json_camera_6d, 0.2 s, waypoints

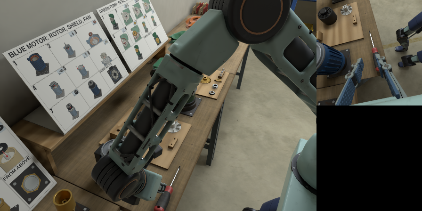R -14 225 707, 22 34 91, 91 25 -32, 37. Camera 719, -1 -79 -61
{"arm": {"position": [-0.014, 0.225, 0.707], "rotation": [0.339, -0.905, 0.257, 0.913, 0.252, -0.320], "gripper": 0.037}}

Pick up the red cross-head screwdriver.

{"arm": {"position": [0.005, 0.263, 0.726], "rotation": [0.295, -0.946, 0.134, 0.917, 0.241, -0.317], "gripper": 0.053}}
